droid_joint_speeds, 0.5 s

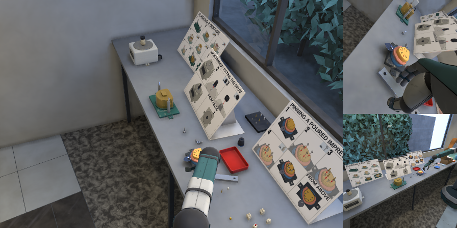R joints 36 57 55 35 -15, 667 -427 848, -14 -9 -99, 91 -40 -9, 39, tips 15 21 124, 21 74 125, 4 76 125. Torso joints 527. Base. Camera -83 30 1940, 70 -27 -66, -36 -93 0

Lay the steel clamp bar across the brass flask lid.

[0.08, 0.07, -0.06, -0.14, 0.38, 0.69, 0.001, 0.010, -0.002, 0.000, -0.004, -0.001, 0.000, -0.003, -0.001, 0.000, 0.000, 0.000, 0.000]
